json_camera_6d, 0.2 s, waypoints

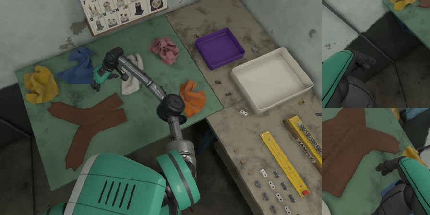R -271 -124 1249, 2 16 99, -83 56 -7, 96, tips 15 -12 123, 23 106 124, 6 106 125, -10 40 66, -21 39 60. L -669 334 939, 0 39 92, 43 83 -35, 96, tips 15 12 123, 21 -106 124, 4 -106 125, -13 -107 122, -28 -104 102. Base. Camera 2042, 0 -39 -92
{"right": {"position": [-0.271, -0.124, 1.249], "rotation": [0.561, 0.816, -0.142, -0.828, 0.557, -0.070], "gripper": 0.096, "thumb": [0.015, -0.012, 0.123], "index": [0.023, 0.106, 0.124], "middle": [0.006, 0.106, 0.125], "ring": [-0.010, 0.040, 0.066], "little": [-0.021, 0.039, 0.060]}, "left": {"position": [-0.669, 0.334, 0.939], "rotation": [0.902, -0.398, 0.165, 0.431, 0.830, -0.354], "gripper": 0.096, "thumb": [0.015, 0.012, 0.123], "index": [0.021, -0.106, 0.124], "middle": [0.004, -0.106, 0.125], "ring": [-0.013, -0.107, 0.122], "little": [-0.028, -0.104, 0.102]}, "base": [0.000, 0.000, 0.000]}

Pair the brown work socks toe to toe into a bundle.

{"right": {"position": [-0.264, -0.108, 1.243], "rotation": [0.560, 0.786, -0.262, -0.829, 0.536, -0.161], "gripper": 0.096, "thumb": [0.015, -0.012, 0.123], "index": [0.023, 0.106, 0.124], "middle": [0.005, 0.106, 0.125], "ring": [-0.010, 0.041, 0.066], "little": [-0.021, 0.039, 0.060]}, "left": {"position": [-0.669, 0.334, 0.939], "rotation": [0.902, -0.398, 0.165, 0.431, 0.830, -0.354], "gripper": 0.096, "thumb": [0.015, 0.012, 0.123], "index": [0.021, -0.106, 0.124], "middle": [0.004, -0.106, 0.125], "ring": [-0.013, -0.107, 0.122], "little": [-0.028, -0.104, 0.102]}, "base": [0.000, 0.000, 0.001]}
